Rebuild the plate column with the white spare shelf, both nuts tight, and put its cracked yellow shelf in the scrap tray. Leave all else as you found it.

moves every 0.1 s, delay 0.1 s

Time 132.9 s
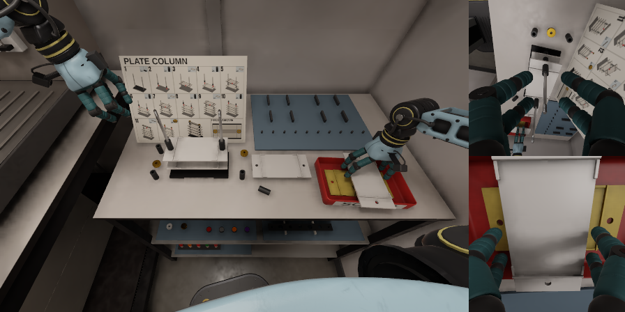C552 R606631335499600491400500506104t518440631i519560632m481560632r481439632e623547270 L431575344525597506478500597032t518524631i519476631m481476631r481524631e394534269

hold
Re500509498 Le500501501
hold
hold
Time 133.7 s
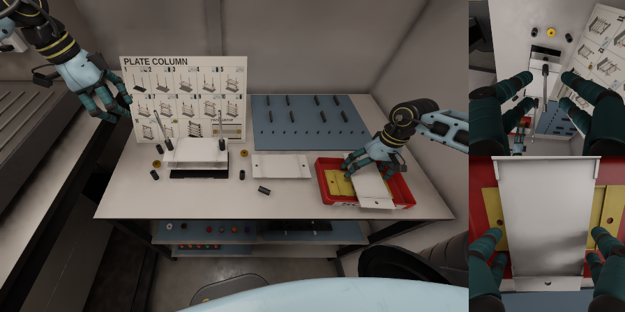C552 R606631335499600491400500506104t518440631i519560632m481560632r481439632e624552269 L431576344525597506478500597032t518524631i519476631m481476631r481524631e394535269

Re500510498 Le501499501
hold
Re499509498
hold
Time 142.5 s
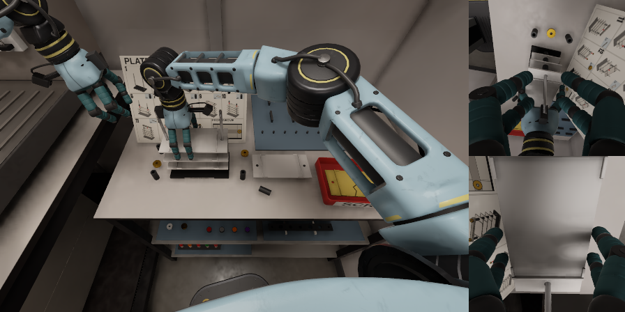C552 R465608348502600501501501400106t519439631i519561632m481562632r481439632e533542315 L432575344525597506478500597032t518524631i519476631m481476631r481524631e395534268

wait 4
R503500499
hold
hold
hold
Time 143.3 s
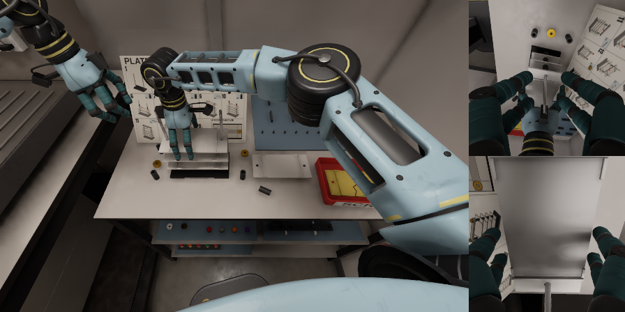C552 R466608348502600501501501400108t519438631i519562632m481562632r481439631e534542315 L432575344525597506478500597032t518524631i519476631m481476631r481524631e395534268

R502499499
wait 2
R502492499 L501501499t500499500i500503500m500501500r500498500
R502484499 L501503500500500499500t500495499i500508498m500507499r500492498
R502467499 L501507501501499498500t500498500i500503500m500502500r500498500
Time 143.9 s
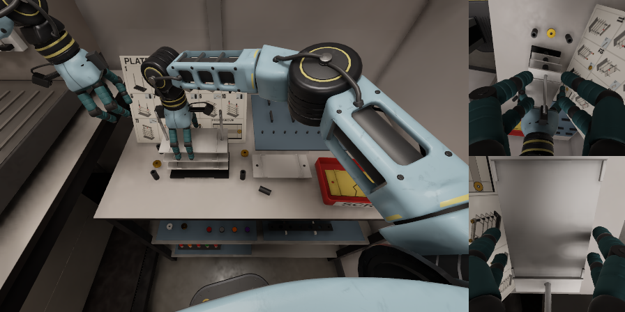C552 R466607348502600501501501400108t519438631i519562632m481562632r481439631e534542315 L432576344525597506478500597030t518524631i519477631m481476631r481523631e395534268

R501452499 L501510503501499496500t500495499i500507498m500507498r500492498
R501438499 L500515505502498495500t500501501i500497501m500499501r500502501
R501431498 L499520506502498494500i500497501
R501431498 L499526508503497492500r500504501
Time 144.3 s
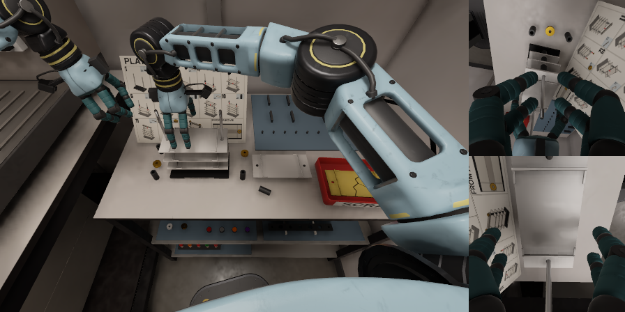C552 R466593348502600501501501400108t519438631i519562632m481562632r481439631e534537314 L432579346529595507476500597023t518520631i519481630m481480630r481518630e394536268

R503436498t500506500i500495500m500496500r500505500 L498530509503497491500t500501500
R507452498500501501500t500512500i500489500m500490500r500511500 L498532510503497490500m500499500
R515470497501502504500m500490499r500511499e519482501 L498534511503497490500
R528494496502505509500t500511499i500490499m500491499r500511499 L499534511504497490500
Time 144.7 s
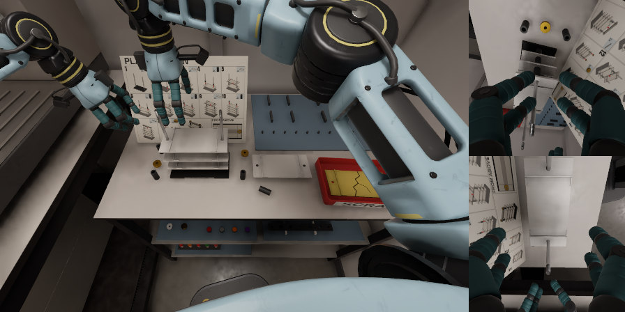C552 R467574348502600502501502400093t519446631i519555632m481556632r481445632e533528312 L431589349538592511474499596027t518522631i519478631m481478631r481522631e393542268

R542514495503507514500t500511500i500490499m500491499r500511500 L499534511504496490500
R554529492503509518500t500512500i500490500m500489500r500512500 L500534511504496490500
R559538490503510521500t500512500i500489500m500488500r500513500 L499534511504496490500
R558545486503511523500t500512500i500488500m500488500r500512500 L498534511504496490500
